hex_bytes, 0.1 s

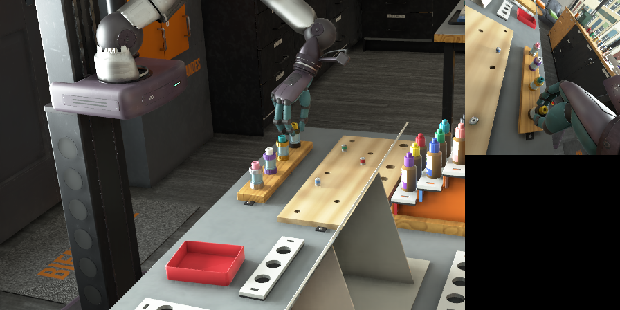R 98 668 1759, 0 100 0, -78 0 -63, 20, tips 18 29 124, 24 63 124, 6 65 124, -10 43 56, -22 42 51. Base. Camera 733, -3 38 92, 100 8 0

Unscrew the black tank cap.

80A80180080580B855F2E82778D82680581D80A80083381A800800800800800800800800800
